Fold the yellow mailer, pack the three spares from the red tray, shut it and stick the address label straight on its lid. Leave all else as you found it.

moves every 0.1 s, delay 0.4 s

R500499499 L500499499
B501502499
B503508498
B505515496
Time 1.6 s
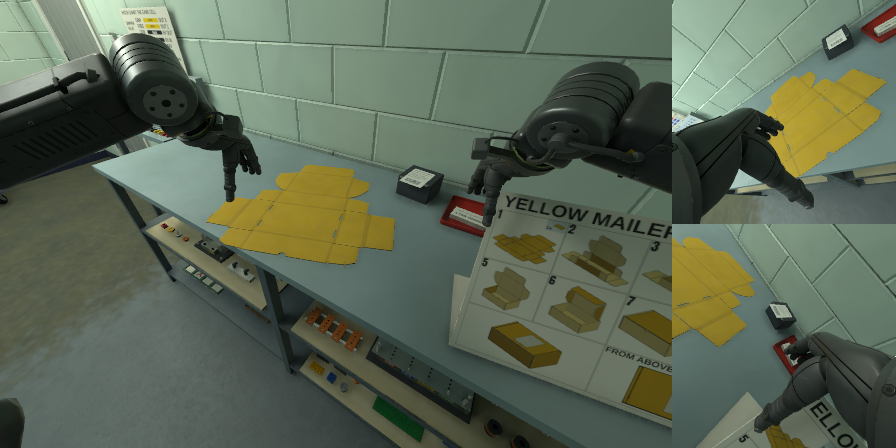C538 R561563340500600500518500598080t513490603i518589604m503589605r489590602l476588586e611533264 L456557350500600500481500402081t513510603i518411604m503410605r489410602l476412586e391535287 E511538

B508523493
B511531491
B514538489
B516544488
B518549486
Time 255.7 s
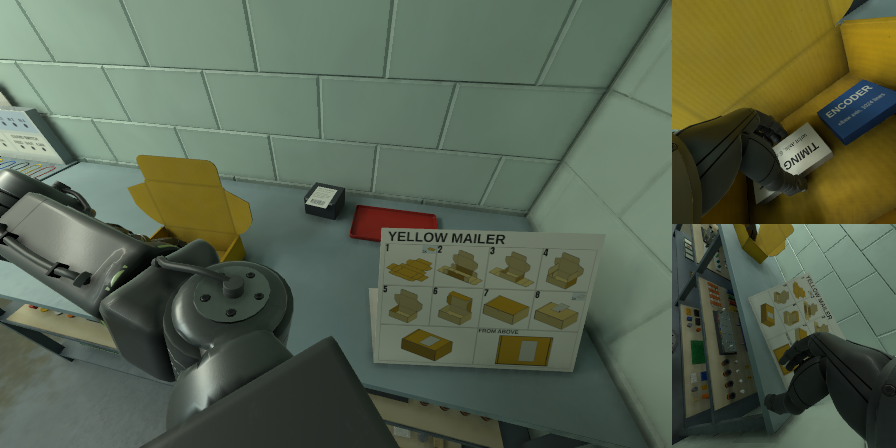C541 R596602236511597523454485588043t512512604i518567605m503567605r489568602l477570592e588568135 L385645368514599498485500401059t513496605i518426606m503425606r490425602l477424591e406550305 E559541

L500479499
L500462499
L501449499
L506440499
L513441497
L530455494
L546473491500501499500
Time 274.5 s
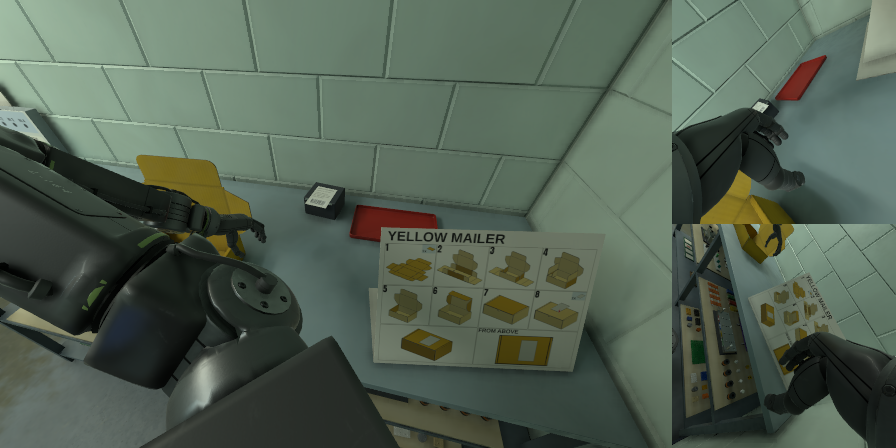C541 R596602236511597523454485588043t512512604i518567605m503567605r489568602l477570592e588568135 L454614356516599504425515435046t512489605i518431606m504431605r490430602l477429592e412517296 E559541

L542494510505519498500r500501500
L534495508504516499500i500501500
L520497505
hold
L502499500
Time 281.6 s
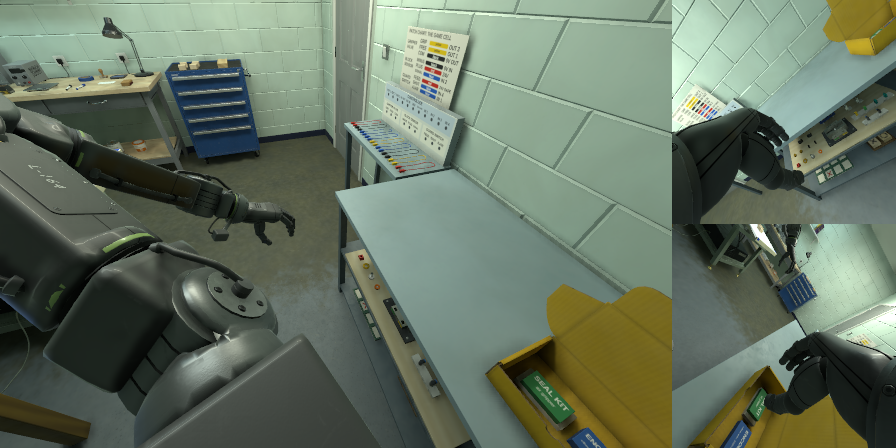C543 R592602257506597525436485575043t512512604i518567605m503567605r489568602l477570592e606568157 L450611354518598511416521450044t512489605i518433606m504432605r490432602l477430592e402520292 E546543

E362514
E385512
E416509
E451505
hold
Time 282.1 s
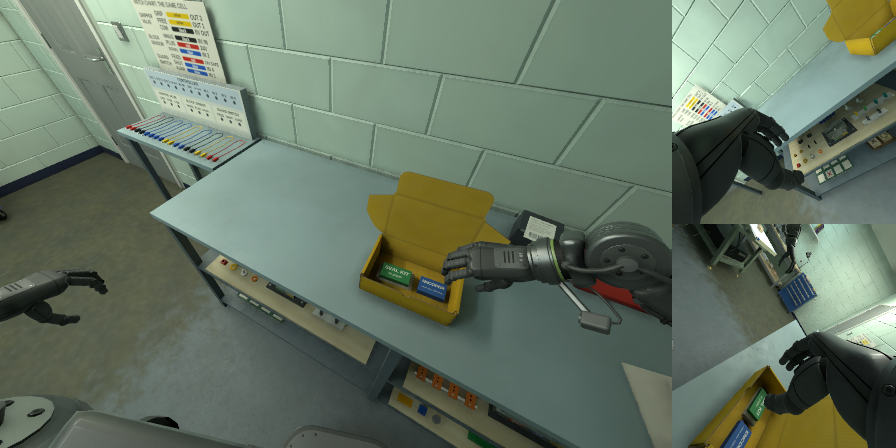C547 R544600314487597522402485509043t512511604i518567605m503567605r489568602l477570592e625566253 L375609283505598520476521405044t512489605i518433606m504432605r490432602l477430592e384518206 E502547

hold
hold
hold
hold
hold
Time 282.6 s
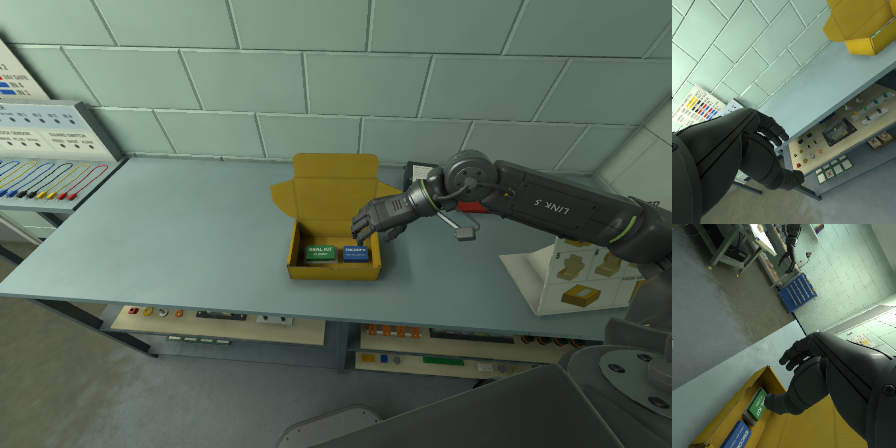C549 R517599324481597517403485480043t512511604i518567605m503567605r489568602l477570592e612565289 L364608245499598521504521402044t512489605i518433606m504432605r490432602l477430592e396517174 E485549

hold
R497497498499500502500
R491492494497500508500
R482485490494500515500e499508499
R473475487491501524500e499514497
R468464486488503532500e498518496
R467452489485507539500e498521493
R473442496481512544500e499525489
R484436509476518547500
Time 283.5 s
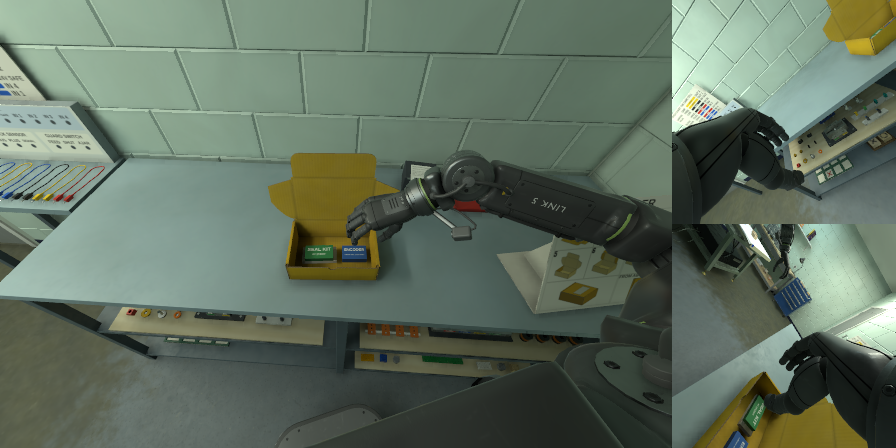C549 R512596322471595513406473480043t512511604i518567605m503567605r489568602l477570592e611567289 L364608245499598521504521402044t512489605i518433606m504432605r490432602l477430592e396517174 E485549

R500437524472526548500
R518446540468533545500
R537463552463538540500
R553485558459541534500e504528463
R565509556456541526500e505523459
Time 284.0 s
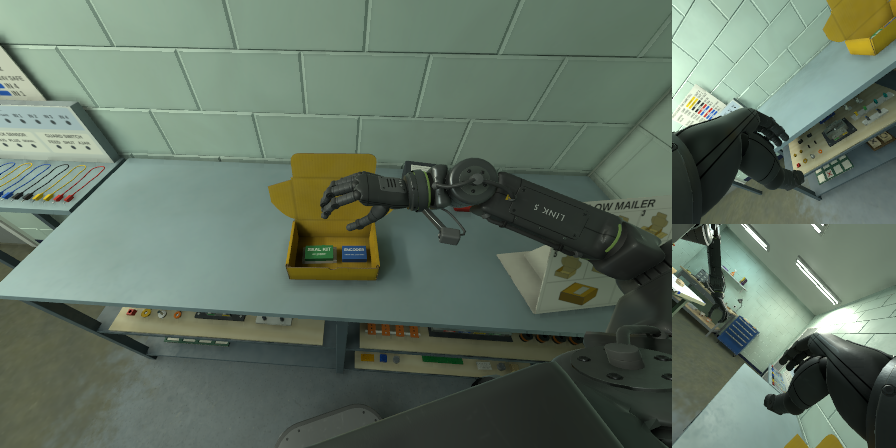C549 R499572320423564500437423507043t512511604i518567605m503567605r489568602l477570592e611577284 L364608245499598521504521402044t512489605i518433606m504432605r490432602l477430592e396517174 E485549

R571531547454539518500e506519456
R571548533453535511500e506514455
R567556518455531506500e506509456
R560558504458525502500e505504460
R550553493463519500500e505500465
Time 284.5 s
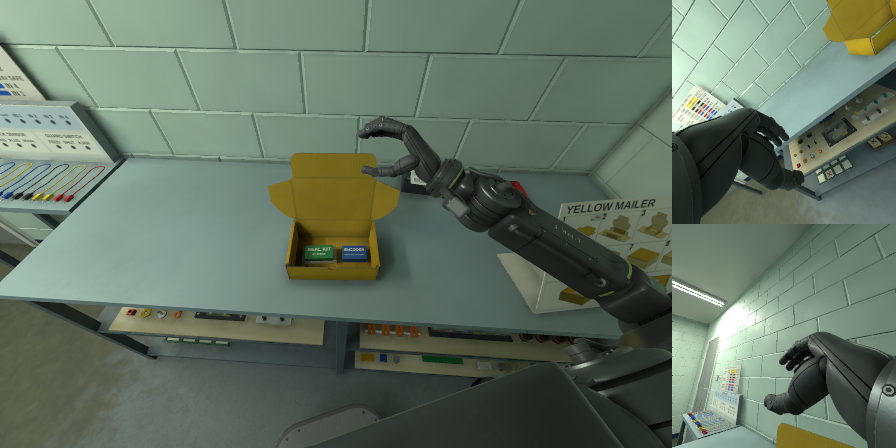C549 R517561343407524527502430571043t512511604i517567605m503567605r489568602l477570592e614587269 L364608245499598521504521402044t512489605i518433606m504432605r490432602l477430592e396517174 E485549

R539545488469514499500e505497471
R528534487476509499500e503496479
R518522489484506499500
R510511493
R504504497
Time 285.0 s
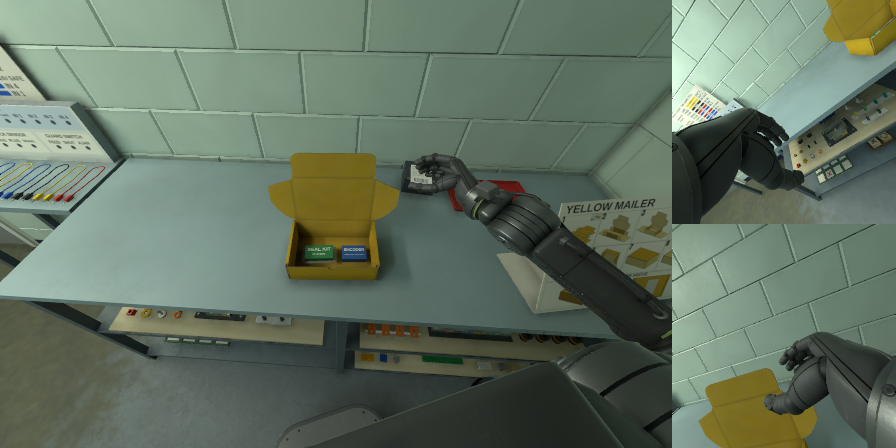C549 R543584349419541542539484591043t512511604i517567605m503567605r489568602l477570592e616589252 L364608245499598521504521402044t512489605i518433606m504432605r490432602l477430592e396517174 E485549

hold
hold
hold
hold
hold
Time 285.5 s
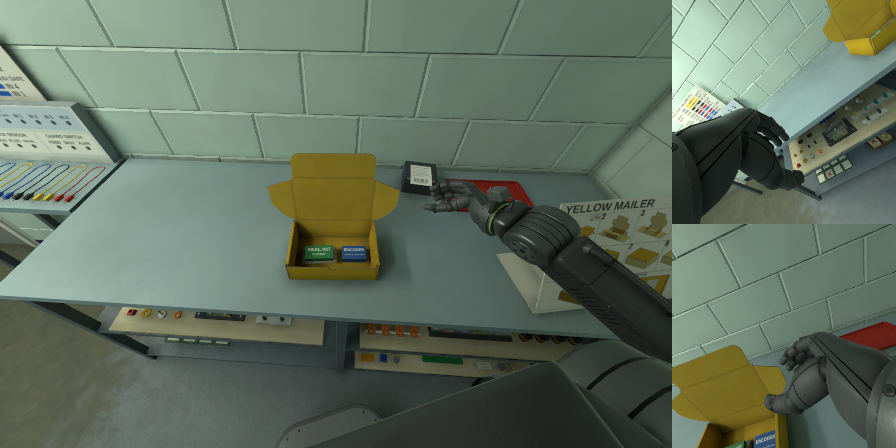C549 R549592346422549539545500589043t512511604i517567605m503567605r489568602l477570592e616589248 L364608245499598521504521402044t512489605i518433606m504432605r490432602l477430592e395517174 E485549

L500500502
L498501510501500500500
L495504523503499500500
L493506539505498500500
L492508556507497499500e472527519
L495508572508496498500e467534526
L500508585509495496500e464543533
L508507596510493493500e464552539
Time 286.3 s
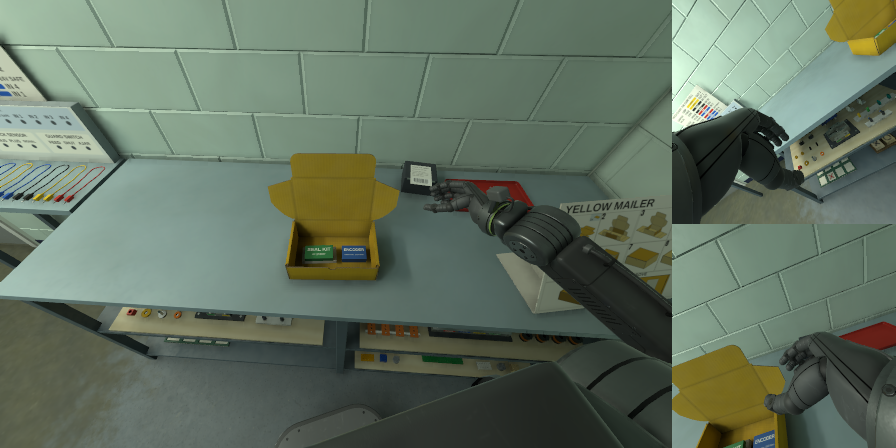C549 R549592346422549539545500589043t512511604i517567605m503567605r489568602l477570592e616589248 L362609252499597523505523403044t512489605i518433606m504432605r490432602l477430592e391521176 E485549

L518504603511492489500
L529501606510492485500
L541496606508492480500
L552492601505493476500
L562487594503495472500e498567568
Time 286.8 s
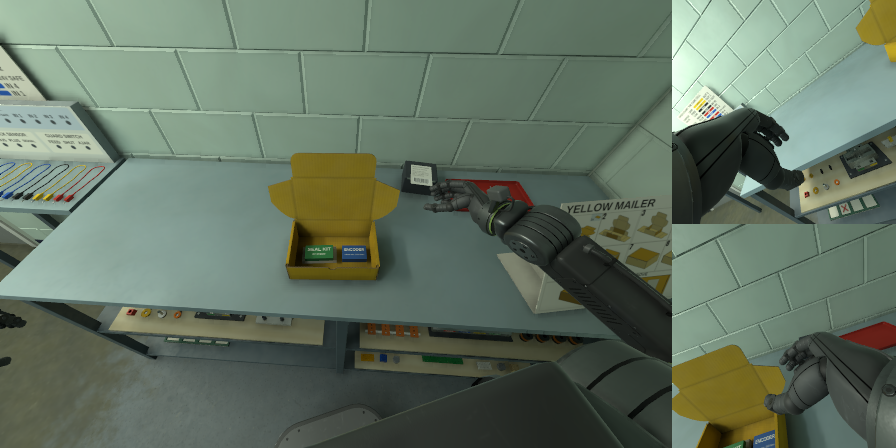C549 R549592346422549539545500589043t512511604i517567605m503567605r489568602l477570592e617588248 L364613288505593536516535407044t512489605i518433606m504432605r490432602l477430592e377539191 E485549

L571483583500498469500e508565569
L576481570498501467500e516560565
L578478556496504467500e523555560
L577476544496506469500e527547555
L571475532496508472500e529540548
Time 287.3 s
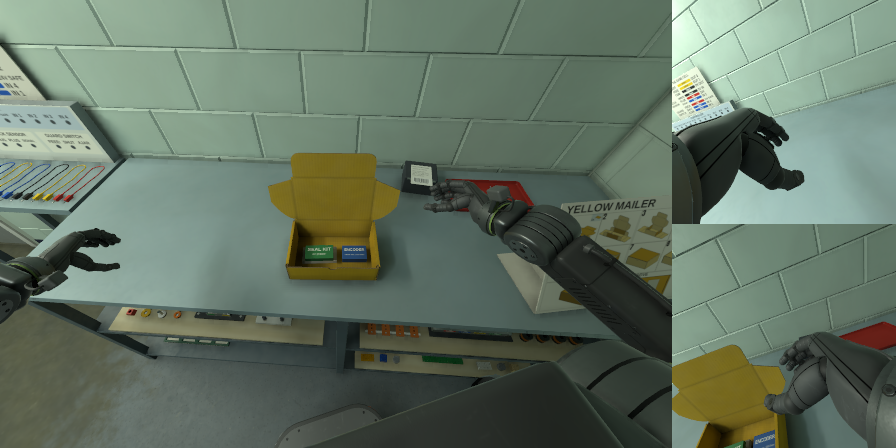C549 R549592346422549539545500589043t512511604i517567605m503567605r489568602l477570592e617588248 L387610331534584542536530412044t512489605i518433606m504432605r490432602l477430592e372568218 E485549

L562476523496509475500e528531540
L550478515497509480500e525524532
L537482509498508485500e520517523
L523488504499505490500e513511514
Le507506507
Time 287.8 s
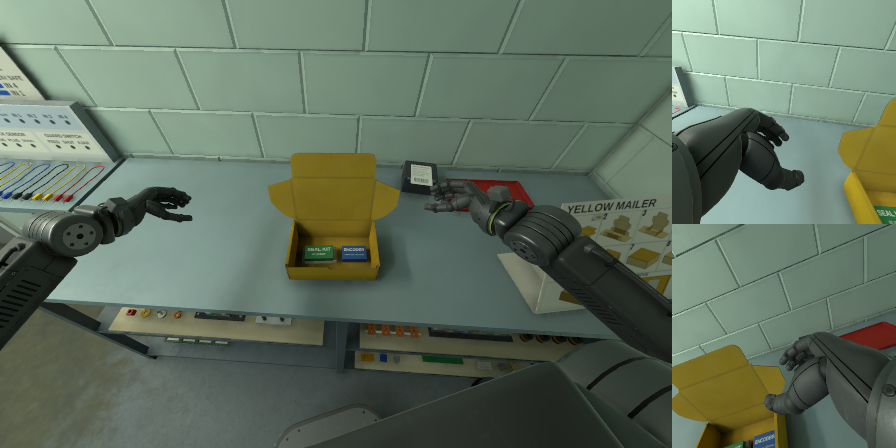C549 R549592346422549539545500589043t512511604i517567605m503567605r489568602l477570592e616588248 L421599351573561531535505406044t512489605i518433606m504432605r490432602l477430592e382587241 E485549

hold
hold
L500499499
hold
R500501501 L501500500
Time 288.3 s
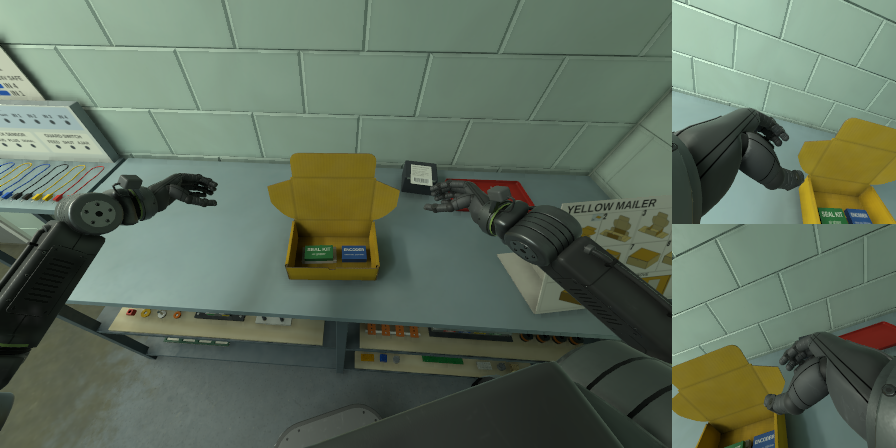C549 R549592345422549539545500589043t512511604i517567605m503567605r489568602l477570592e616588247 L429595352581552525530500405044t512489605i518433606m504432605r490432602l477430592e388592247 E485549

R502507509500499500500 L504506508500501500500
R503515519 L508513519
R505525532499498499500 L514521532
R506532542499498499500 L518527541500501501500m500501500r500501500l500501500
R506536546499498499500 L521530545500501501500
R504536545500498499500t500502500i500498500m500498500r500498500l500499500 L523530543500501501500t500498500i500502500m500503500r500503500l500502500
R496533538t500505500m500499500l500498500 L526528535500501501500t500496500m500501500r500502500
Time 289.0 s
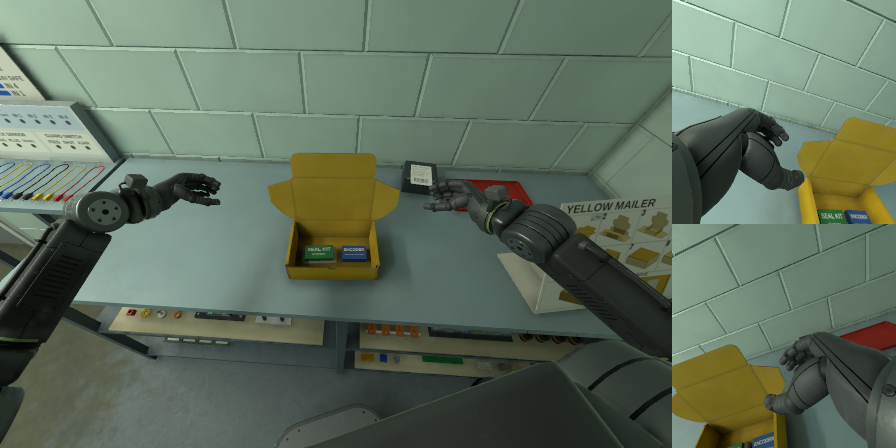C549 R550595350422549539544500590043t512511604i517567605m503567605r489568602l477570592e617588253 L431597357582552525529500404044t512489605i518433606m504432605r490432602l477430592e392594253 E485549

R487529531t500502500m500498500r500498500l500499500 L528526526t500498500i500502500m500502500r500502500
R477525523t500501500m500499500r500497500l500496500 L530524517t500499500r500503500l499504500
R472522517500500499500t501505500i500497500m500498500r500495500l500495500 L530522512t500494499i500504499m500503499r500504500l499505500
R471518512t500503500i500495500m500495500r500496500l500498500 L527518508t500496500i500504500m500504500
R476513509t500503500i500498500m500499500l500498500 L522514505t500496500m500501500l500502500
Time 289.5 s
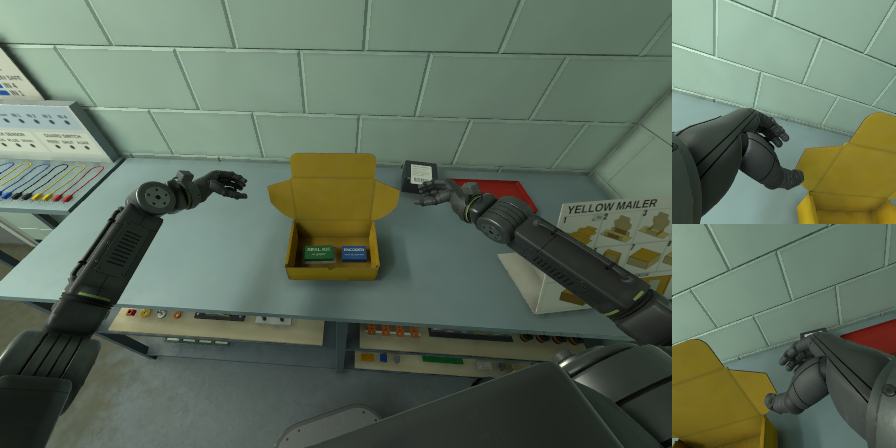C549 R550610368421550536541500591039t512514604i517566605m503566605r489566602l477568592e612589267 L441610374582553522526500404040t512487605i518434606m504434605r490434602l477432592e406595268 E485549

R484507505500500500500t500500501i500499500m500498500l500500499 L514508502t500500501m500501500
Rt500502500i500499500l500499500 Lt500498500i500502500m500501500
R497500499t500507499i500496500m500497500 Lt500501500i500501500
Rt500502500i500499500m500499500r500497500l500497500 Lt500497500i500503500m500502501r500504500l500503500
Rt500506499i500497500m500498500r500494500l500494500 Lt500495500i500506500m500505500r500506500l500505500
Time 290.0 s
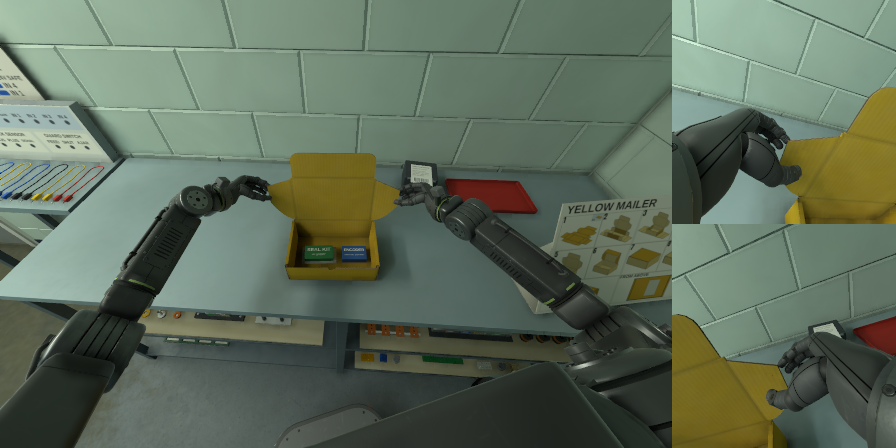C549 R540619376421550535541500591032t513517604i517562605m503563605r489561602l477564592e603600273 L453619379582553522527500404032t513482605i517439606m504437605r490438603l477437592e415597272 E485549

Rt500502500i500496500m500495500r500495500l500497500 Lm500505500r500506500l500505500
Rt500503500i500495500r500495500l500495500 Lt500495500i500506500m500506500r500506500l500505500
Rt500502501i500495500m500495500r500495500l500495500 Lt500496500i500506500m500505500r500506500l500505500
Ri500495500m500495500r500495500 Lt500496500i500506500m500505500r500506500l500505500
Rt500503500i500495500m500495500r500494500l500495500 Lt500495500i500506500m500505500r500501499l500505500
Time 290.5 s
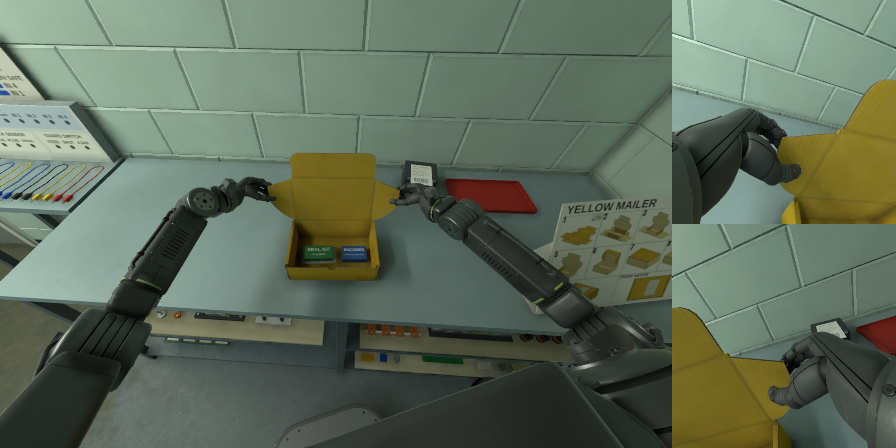C549 R539619376421550535541500591024t513523604i517559605m503560605r489557602l477560592e602600274 L453619380582553523527500404024t513478605i517443606m504441605r490442603l477441592e415597272 E485549

Rt500505500i500495500m500495500r500499500l500495500 Lt500495500i500506500m500505500l500505500
Rt500505500i500495500m500495500l500495500 Lt500495500i500507500m500505500l500505500
Rt500505500i500495500m500495500l500494500 Lt500495500i500503500m500506500r500499500l500505500
Rt500505500i500494500m500495500r500501500l500495500 Lt500495500i500501499m500506500l500505500
Rt500505500i500494500m500494500l500495500 Lt500498499i500503499m500501499l500506500
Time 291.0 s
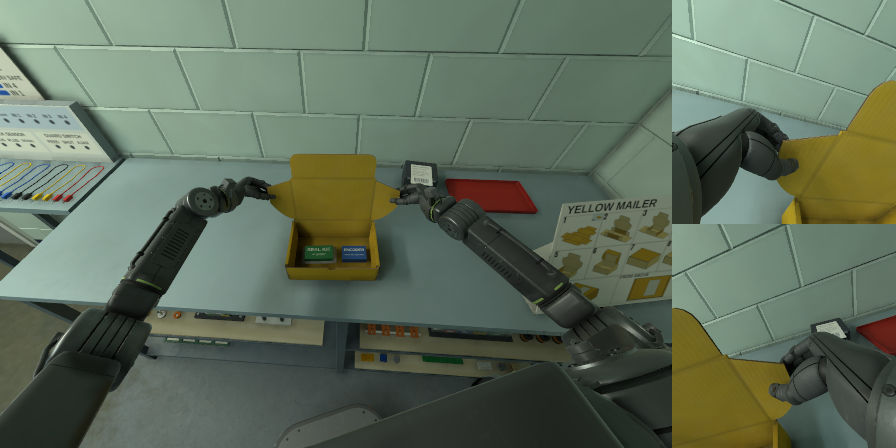C549 R539619376421550535541500591011t513527605i517550605m503551605r489550603l477552592e602600273 L453619380582553523527500404007t513471605i518452606m504450606r490448602l477449592e415597272 E485549

Rt500505500m500497500 Lt500494497i500506498m500501498l500506500
Rt500504499m500499499r500499500l500495500 Lt501492497i499507498
Rt500509496i500495498m500498498r500498499 Li499506498m500502499
hold
Rt501510497i499493498m500495499l500498499 L499499498500499500500
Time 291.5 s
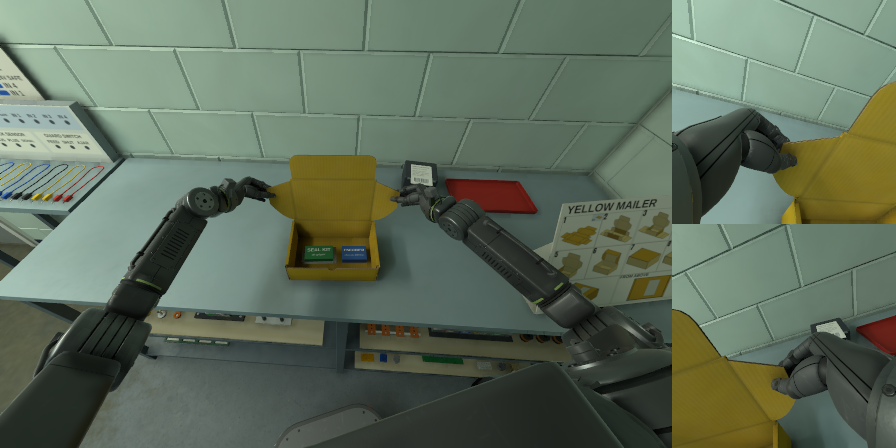C549 R539619376421550535541500591001t513532605i518545606m503546606r489552602l477545592e602600273 L453619380582553523527500404001t513468605i518455606m504454606r490448602l476456592e415597272 E485549

R499499498500504500500 L499500497500495499500
R498499496500508500500 L500500494500491499500
R497499495500513500500 L501500491501486499500
R497500494501516500500e471532486 L502500488501482498500
R496500494501519501500e465534485 L503500488502479497500
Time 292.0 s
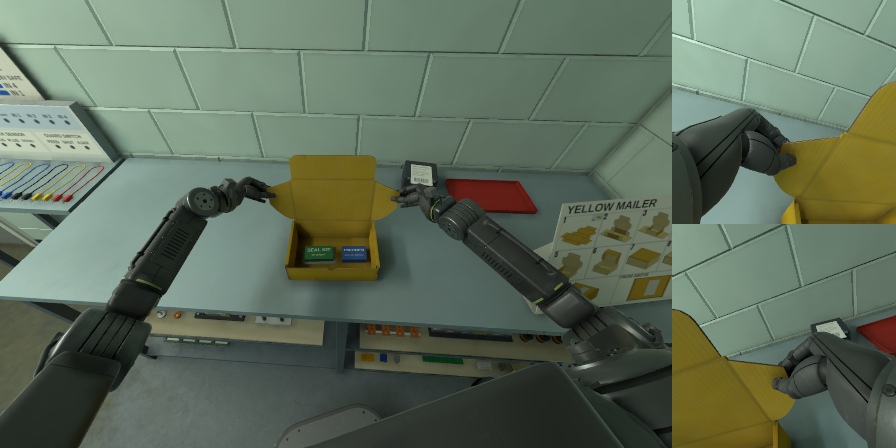C549 R539619376421550535541500591000t513533605i518544606m503545606r489550602l477540592e602601273 L453619379581553523527500404000t513467604i517456606m503454605r490448602l477460592e415597272 E485549

R496500493502520502500 L504499488502478497500
R495500491502520502500 L504499488502478497500
R494500490502520502500 L505500488503478497500e535530480
R493500489503520502500 L506500488503477497500e536527482
R493500489503520502500 L507500487503477497500e536523484
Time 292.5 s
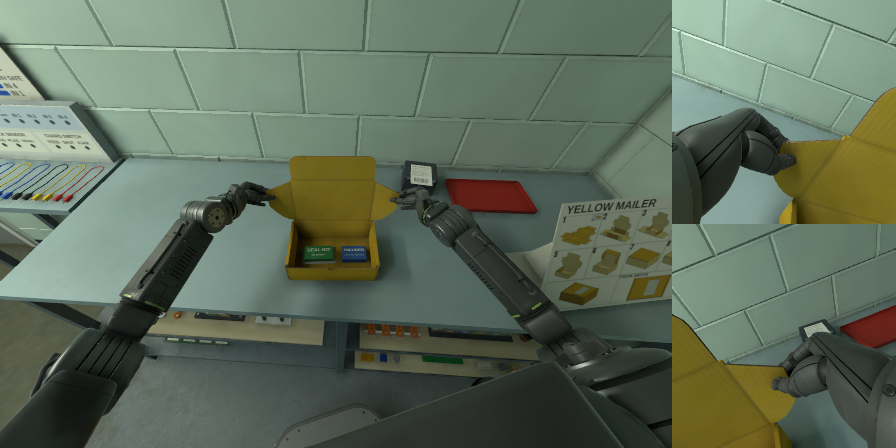C549 R539619375431549553561500579000t512532605i517544606m503545607r489550602l477540591e590614267 L454619376574551545552500414000t512467604i517456606m503453605r490447602l477460592e416606264 E485549

R492500489503519503500 L508500488503477497500e536519486
R490500490504519503500 L509500488504478497500e536515488
R486500489505518503500e456512489 L511500488505478497500e536512489
R482500487507517503500e464508491 L515500486506479497500e534510489
R475500486508515504500e471505493 L523500485508482496500e530509490
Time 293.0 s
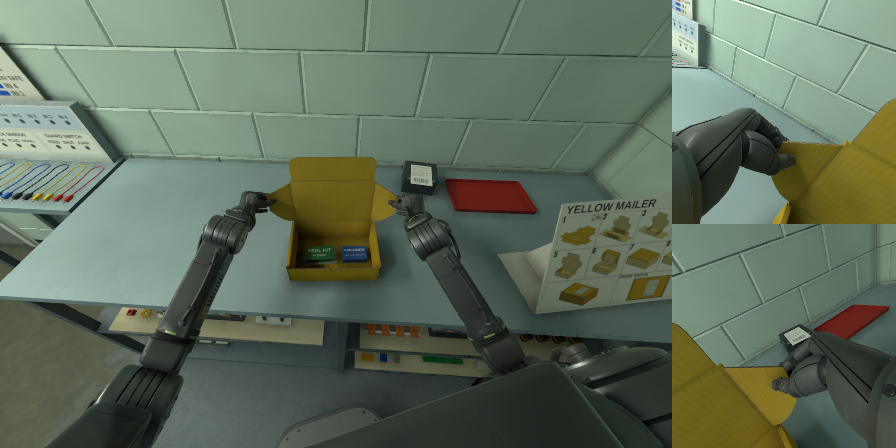C549 R537619371448545572581500559000t512532605i517544606m503545607r489550602l477540591e571625260 L455619372557546568577500436000t512467604i517456606m503453605r490447602l477460592e430617256 E485549

R471500488510512504500e476504496 L530500485510485495500e525506492
R470500491509509504500e483502502 L533500488511489495500e519503496
R473500494508506503500e490500506 L530500492509492496500e513500501
R482499496505504502500e495499507 L520500495e507499503
L511499497503498499500
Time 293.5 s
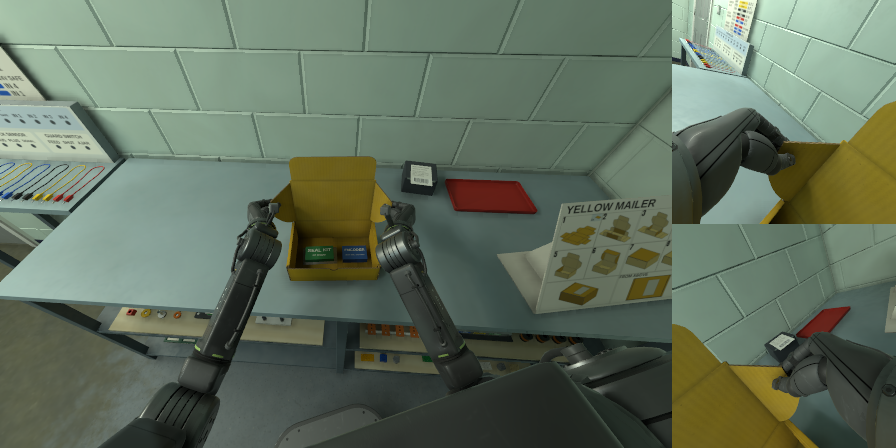C549 R532619367463537586592500539000t512533605i517544606m503545606r489550602l477540591e557628256 L460619368539538584591500458000t512466604i517455606m503453605r490447602l477460592e442622251 E485549

L504499498
hold
R498499499
L502499499
R495500499 L504500498500499500500e501499502
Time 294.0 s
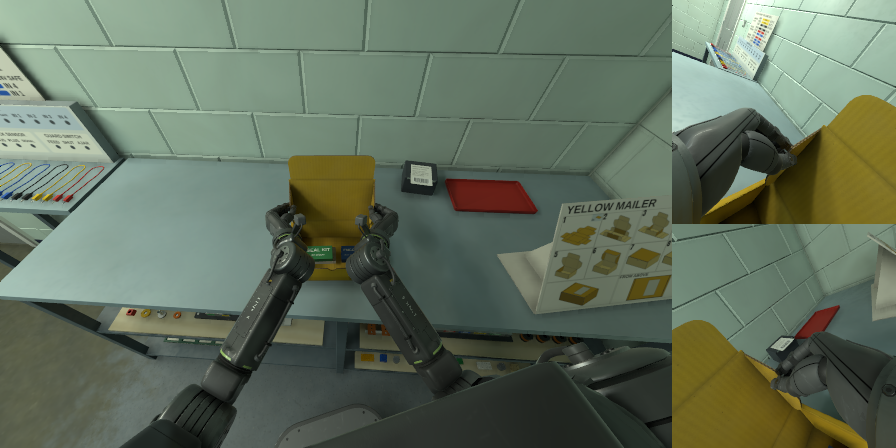C549 R524619365470528591595500531000t514532605i517546607m503545606r489550602l477540591e554628257 L469619365531528591595500467002t513468605i517453607m503454605r490447602l477460592e446622251 E485549

R492502497e503499504 L507502495500498500500e501499502
R493506490501499500500e510499501 L507506488501498500500e495501497
R495511482e514500492 L505511480e492505489
R497516476502499501500e513501483 L502516475502500499500e491508481
R499520474502499501500 L501520474502501499500
R500525474503499501500 L499525474503502499500
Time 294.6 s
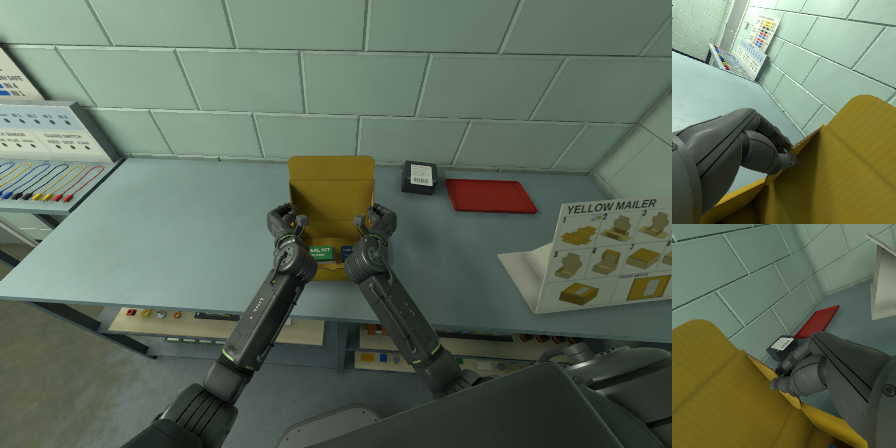C549 R523619365470528591595500531001t514532605i517546607m503545606r489550602l477540591e555628258 L470619364529527592595500469002t514468605i517453607m503454605r490447602l477460592e446622251 E485549

R502529475503498501500 L497529476503502499500
R503529479503497501500 L496528480502503499500t501493498i499511497m500501500
R504525484502496501500 L496524485502504499500
R503517490501496501500 L498516491
hold
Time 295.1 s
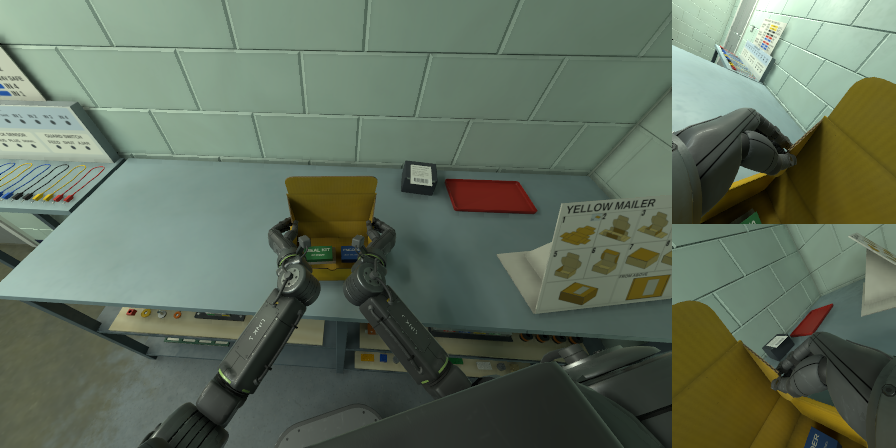C549 R523627355470524592595500531001t512532605i518547607m503545607r489550602l477540591e560629249 L470626355529523593595501470002t513467605i518452607m503454605r490447602l477460592e442626242 E485549

Rm501495497
hold
hold
Lt502495499i500507498
L501501500t501498500i500502500m500501500
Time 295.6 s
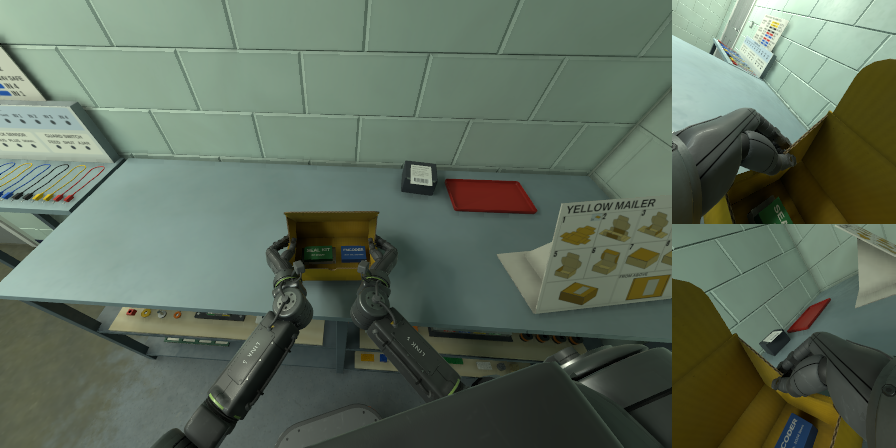C549 R524634350466521592594500535001t512533605i518547607m503545607r489550602l477540591e564628245 L468634350532520592594500467002t512468605i518453607m503454606r490447602l477460592e440627237 E485549

Lt500501500i500499500m500499500l500499500
Li499499500m500498500r500498500l500498500
Lt500502500i499496501m500497500r500497500l500497500
Lt500502500i500497500m500497500r500497500l500497500
Lt500505500i500491500m500495500r500494500l500493500
Lt500510499i500487497m500490500r500490500l499486500
Lt500507500i500487497m500492500l500488500
Li500494498m500494500r500497500l500493500
Li500501500r500501500l501495500
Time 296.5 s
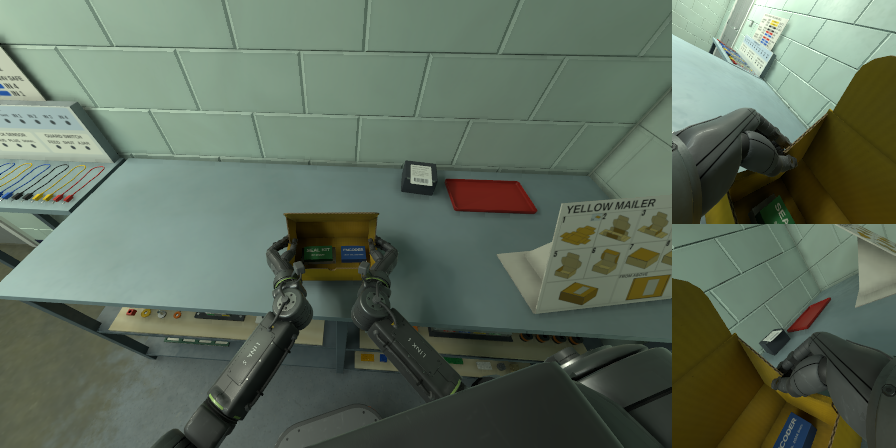C549 R524635350466521592594500535001t513533605i518546607m503545606r489550602l477540591e564628244 L468634350533521592594500466010t512472605i518448607m503450606r490443602l477455592e440627237 E485549

Li500504501m500500499r500503500l500496500
L499499497i500504501m500501500r500504500
R500501499500501500500 L497498491m500501500r500504500
R500502499499501500500 L494496483t501500499
R501503498499502500500 L490493473e484502478
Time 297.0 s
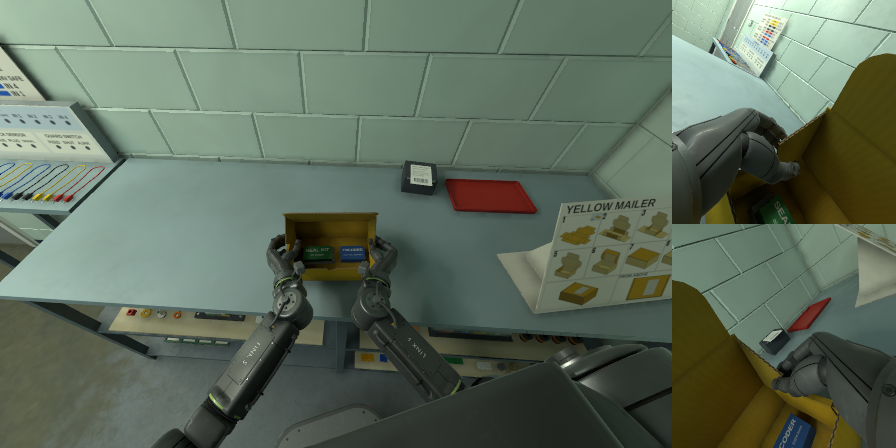C549 R524635350466521592594500535000t512533605i518546607m503545606r489550602l477540591e563628244 L469634350533521592594500466026t512479605i518440605m503441605r490437602l477441592e439627237 E485549

R501503498499503500500 L487492466
R502503498498504500500 L486491462
R502503498498504499500 L485490464500501500500t500503500i500497500m500497500r500497500l500497500
R502503498499503499500t503510497i499491497 L482482477496505502500t500505501i500495500m500496500r500496500l500495500
L479474492491510505500t500503501i500497500m500498500r500498500l500498500e458489499
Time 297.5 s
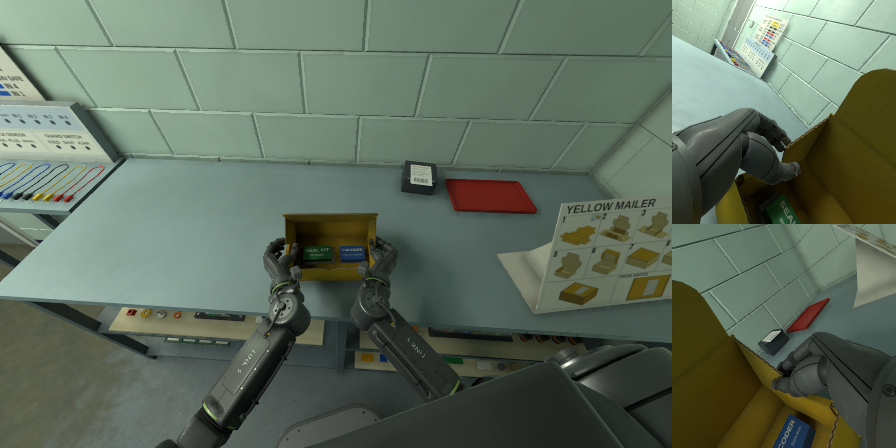C549 R525635350468521592594500533000t513533605i518546606m503545606r489550602l477540591e562628244 L466633343533521592594500466024t513479604i518442606m503442605r490441602l477440592e435628230 E485549

R500501499500502500500 L478468503488515508500t500507500i500494500m500494500r500494500l500494500e448482514
L480466507487517510500t500502500i500499500m500498500r500499500l500499500e445476523
R500501499499502501500 L484466507488518511500t500506500i500494500m500494500r500494500l500494500e448473526
Rt500510497i500494498m500497499 L489468507489518512500t500501500i500499500m500499500r500499500l500499500e453470527
R500501499500502500500 L495471508492518513500t500506500i500494500m500494500r500493500l500494500e460470528
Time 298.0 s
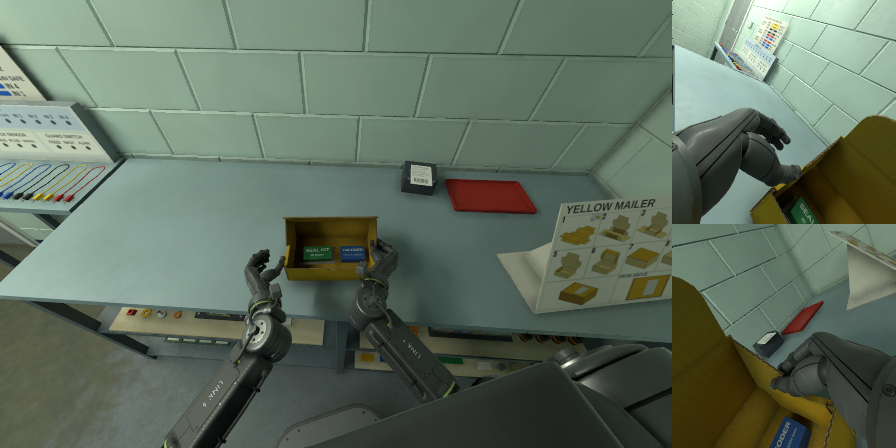C549 R526636350473522593596499528000t514532605i517544606m503544606r489550602l477540591e561628244 L458625334540531586591501458034t513484605i518437606m503438605r490437602l477435592e421625224 E485549

L500473509494518514500t500501500i500499500m500499500r500499500l500498500
R500501499500502500500 L505476510496518515500t500507500i500494500m500494500r500494500l500494499
Rl498500501 L510477510498518516500t500502500i500498500m500498500r500498500l500499500
L514480509500518516500t500507500i500493500m500493500r500493500l500495499
R500501499500501500500 L517482509501518516500t500503500i500497500m500497500r500497500l501500500
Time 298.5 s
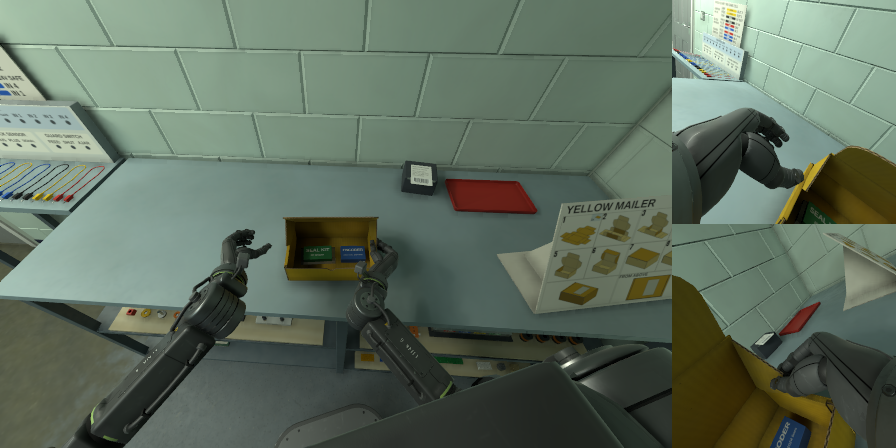C549 R526636349475523594597500526000t514532605i517544606m503544606r489550602l478540591e559629244 L454613336552549570577507437045t513489605i518432606m503432605r489431602l477429592e402613236 E485549

R500501499500502500500 L520483509502517515500t500508500i500493500m500492500r500493500l500495498
L521484510503517515500t500504500i500496500m500496500r500497500
Rt499511496l497500500 L522485509504517515500t500506500i500495500m500495500r500495500l499494498
R500501499499501501500 L523485509504517516500t500504500i500496500m500496500r500495500l500495498e497477526
R500501499500502501500 L523485509504517516500l500498499
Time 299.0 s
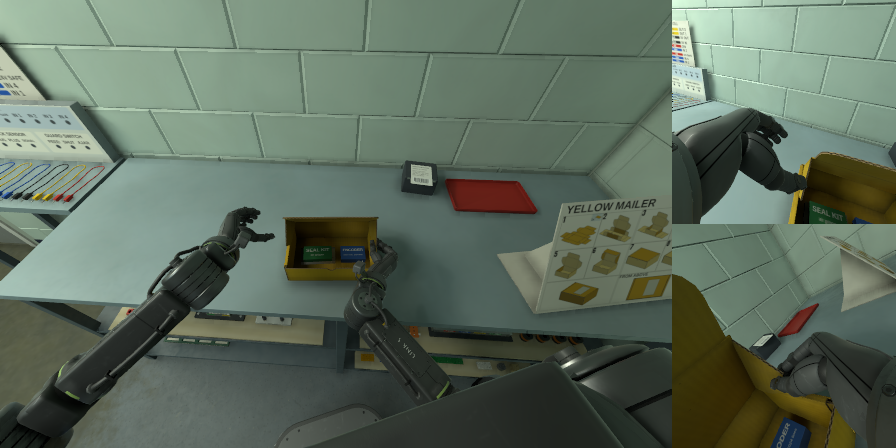C549 R526636349477523595597499524000t514532605i518544606m503544606r489550602l478540592e558629244 L459605340555564554555522419058t512495605i518426606m503426606r489425602l477425592e396603247 E485549

R500501499500502500500 L523484509504517516500t500503500i500497500m500497500r500497500l500498499
R500502499500502500500 L523485509504517516500r500498500
Rl496500500 L523485509504518515500t500502500i500497500m500497500r500497500l499496498
R500502499500502500500 L523485509504517515500t500501500r500498500
L523485509504517515500t500502499i500498499m500497499r500498500l500497499
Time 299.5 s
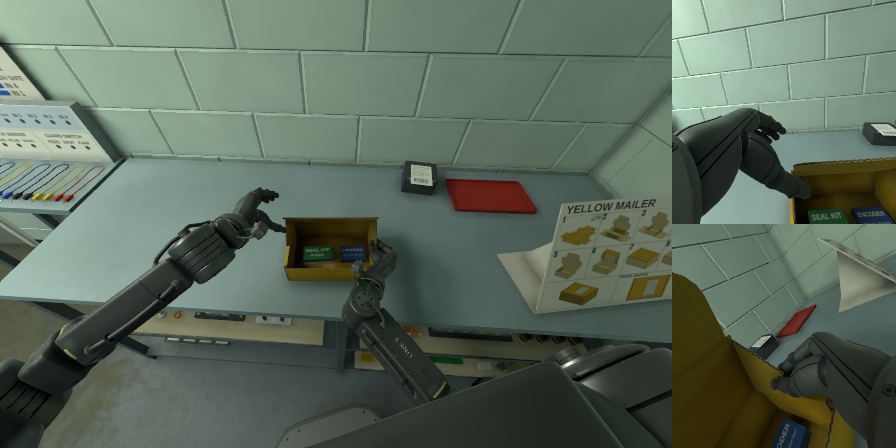C549 R526636349479523595598500521000t514532605i518544606m503544606r489550602l478540592e557629244 L469599344551574544526536410072t512503605i518418606m503418606r489418602l477419590e396594258 E485549

Rl494500500 L523485509504517516500m500498500
R500501499499501501500 L524485509504517516500t500503499i500498499m500497500r500497500l500497498
R500502499499502501500 L525485509504517516500r500498500
L527485509504516516500m500499500
R500502499500502500500 L535486510505514517500t501502500i500498500m500498500r500498500e525470530
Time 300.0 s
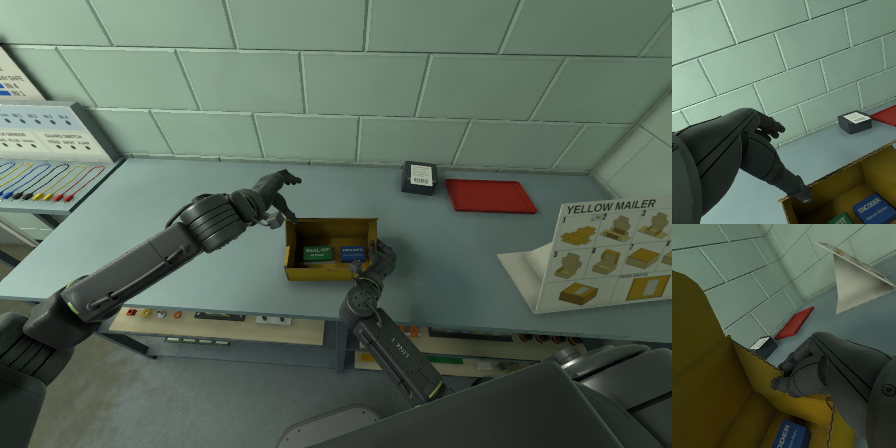C549 R526636349482523596598499519000t514532605i518544606m503544606r489550602l479541592e556629244 L479593349542583536490544411079t512506604i518415605m503414605r489414602l477415588e398583269 E485549

L543489510506509517500t501501500i500499500m500499500r500499500l500501501e534476531
R500502499500502500500 L550495509507499513500t500501500i500499500m500498500r500498500l500500501e545490530
L552502507508489508500i500499500l500499500e552506525
L549507504508482502500l500498499
R500501499500501500500 L544509502508479499500
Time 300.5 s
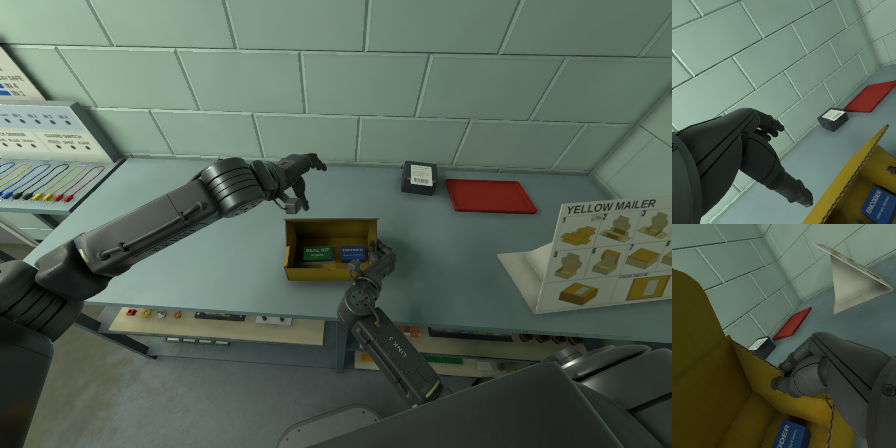C549 R526637349484523596599500517000t514532605i518544606m503544606r489550602l479542592e554629244 L490588353530589534461543419081t513510603i518412604m503412606r489411602l477414586e407571281 E485549

R500501499500502500500 L536508501508480497500
L529507500507484497500
L517504499504490498500
Ri500496499m500498499l492499500 L508502499502495499500
hold
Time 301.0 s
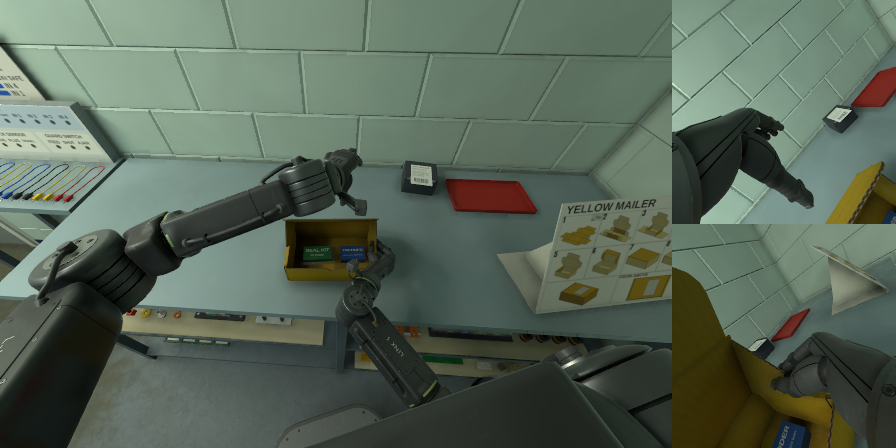C549 R525637349486523596599499515000t514532605i517543606m503544606r489550602l480542592e553629244 L510589356514588546472548417081t513510603i518412604m503410606r489410602l477412586e429576290 E485549

hold
hold
hold
hold
L499500498
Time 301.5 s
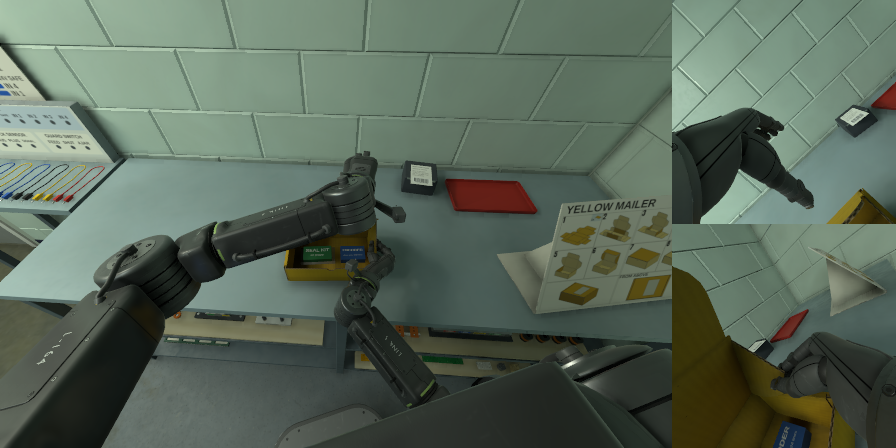C549 R525637349487523596599499514000t513532605i518544606m503544606r489550602l479542592e552629245 L516591357510585552483553417081t512510603i518412604m503410606r489410602l477412586e436578290 E485549

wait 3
Rt501514495i499494498m501497498l491499500 L499503500497501501500
Rt503525489i499488495m501494497r500498500 L497508500494503502500
Rt505536479i498481491m501490495r501497499l490499500 L495514501490505503500
Rt505538477i497480490r501496499 L494518501487506503500e494494501
Ri496479489m500489494 L494519501485507503500
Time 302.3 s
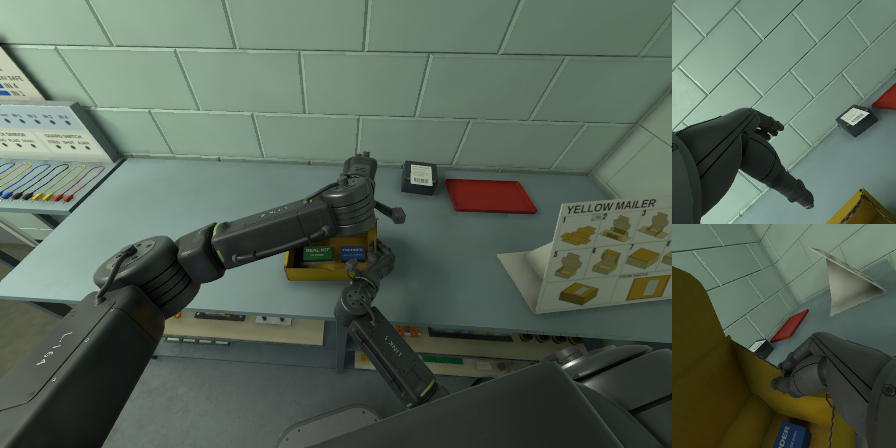C549 R525637349487523596599499514000t514532605i518544606m503544606r489550602l479542592e552629245 L516591356510585551483552416081t512510603i518412604m503410606r489410602l477412586e436578290 E485549

L494519501485507504500
Rr500499500 L495517500487506503500
Rt503529485i498484493m497492496l493498500 L496515500490505503500
Rt501511496i499494498m499497499l498500500 L497509500493503502500t500501500
Rt500499500i500501500m501500500r500501500l500501500 L499505499497502501500
